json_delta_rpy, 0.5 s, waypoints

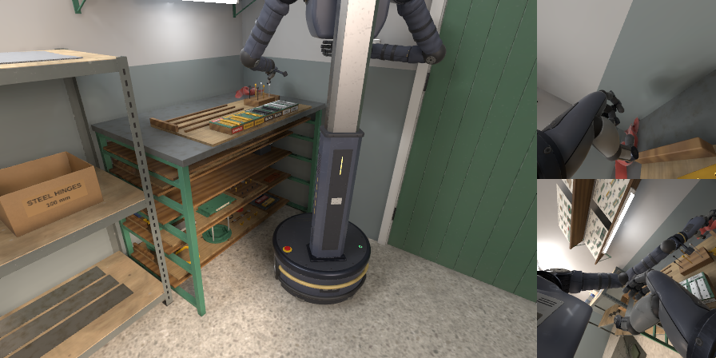R 235 -7 1221, -75 66 9, 66 75 -1, 45, tips 15 17 124, 21 77 125, 4 77 125, -12 78 122, -27 80 109. L 668 237 984, 58 13 -80, -77 41 -49, 28, tips 16 -17 107, 16 -77 107, 6 -43 74, -9 -40 66, -22 -39 59. Base. Camera -1298 386 1314, 88 -6 -46, -7 -100 1

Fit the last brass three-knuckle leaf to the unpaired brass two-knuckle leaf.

{"right": {"position": {"x": 0.1, "y": 0.0, "z": 0.0}, "thumb": {"thumb_x": 0.0, "thumb_y": -0.9, "thumb_z": 0.1}, "index": {"index_x": 0.0, "index_y": 0.8, "index_z": 0.1}, "middle": {"middle_x": 0.0, "middle_y": -0.3, "middle_z": 0.0}, "ring": {"ring_x": 0.0, "ring_y": -0.2, "ring_z": 0.0}, "little": {"little_x": 0.1, "little_y": -0.1, "little_z": 0.0}}, "left": {"position": {"x": 9.0, "y": 45.4, "z": -44.0}, "rotation": {"roll": -0.5, "pitch": 15.7, "yaw": 27.6}, "thumb": {"thumb_x": -0.1, "thumb_y": 0.6, "thumb_z": 0.2}, "index": {"index_x": -0.3, "index_y": -0.1, "index_z": 0.0}, "middle": {"middle_x": 0.0, "middle_y": 0.0, "middle_z": 0.1}, "ring": {"ring_x": 0.0, "ring_y": 0.0, "ring_z": -0.3}, "little": {"little_x": 0.2, "little_y": 0.3, "little_z": -0.4}}, "base": {"forward": 0.0, "left": 0.1, "turn_left": 0.0}}
